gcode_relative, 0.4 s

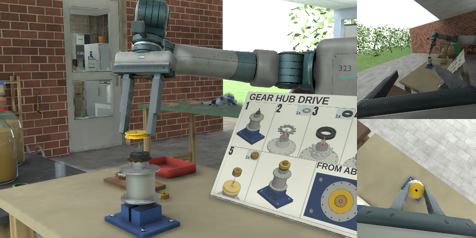R 717 -358 205, 33 7 -94, 22 -98 0, 51. L 652 356 301, 35 -93 -10, -93 -35 4, 128. Base. Camera 1398 176 333, -84 -53 -12, -53 85 -1

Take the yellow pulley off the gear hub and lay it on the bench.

T1 G91 G1 X-10.4 Y-83.2 Z6.2 A-0.1 B1.3 C-12.5 S41.0
